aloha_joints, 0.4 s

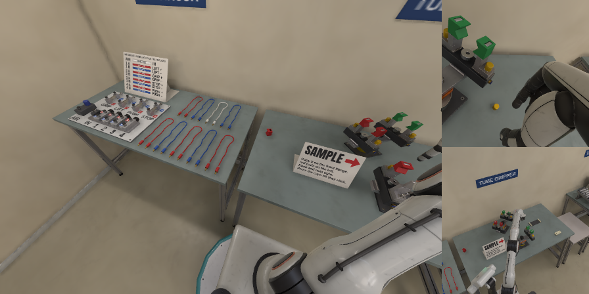R joints 39 39 57 -18 56 -4, 696 -486 150, 3 6 -100, 68 -73 -3, 27, tips 22 33 177, 21 100 178, 9 62 105, -14 57 94, -30 55 84. Torso joints 400. Base. Camera 14 184 644, 61 25 -76, 38 -93 0
[0.677, 0.689, 0.989, -0.306, 0.982, -0.075, 0.20, 0.022, 0.033, 0.177, 0.021, 0.100, 0.178, 0.009, 0.062, 0.105, -0.014, 0.057, 0.094, -0.030, 0.055, 0.084, 0.400, 0.000, 0.000, 0.000]

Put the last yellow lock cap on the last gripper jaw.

[0.679, 0.945, 0.701, -0.250, 0.995, -0.278, 0.19, 0.022, 0.033, 0.177, 0.022, 0.099, 0.178, 0.009, 0.062, 0.105, -0.014, 0.057, 0.094, -0.030, 0.055, 0.084, 0.400, 0.000, 0.000, 0.000]
